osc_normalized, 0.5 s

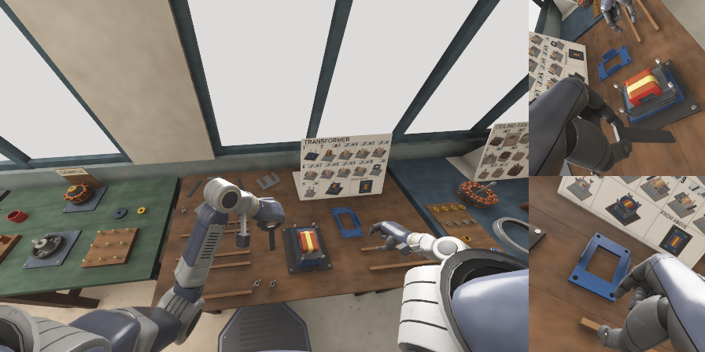R 309 -444 887, 1 18 -98, 100 -2 0, 24, tips 15 20 124, 15 74 125, 6 43 74, -10 41 66, -21 39 59. L 350 -57 1003, 1 -2 -100, -13 99 -2, 6, tips 15 -32 124, 15 -61 126, 7 -45 63, -10 -43 56, -22 -42 51. Base. Camera 109 -10 1543, 65 -7 -76, -10 -99 0

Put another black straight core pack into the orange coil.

[0.000, 0.000, 0.000, 0.000, 0.000, 0.000, 0.50, 0.000, 0.000, 0.000, 0.000, 0.000, 0.000, 0.000, 0.000, 0.000, 0.000, 0.000, 0.000, 0.000, 0.000, 0.000, -0.043, -0.402, 0.043, -0.004, 0.000, -0.159, 1.00, 0.000, 0.000, 0.000, 0.000, 0.000, 0.000, 0.000, 0.000, 0.000, 0.000, 0.000, 0.000, 0.000, 0.000, 0.000, 0.000, 0.000, 0.000]
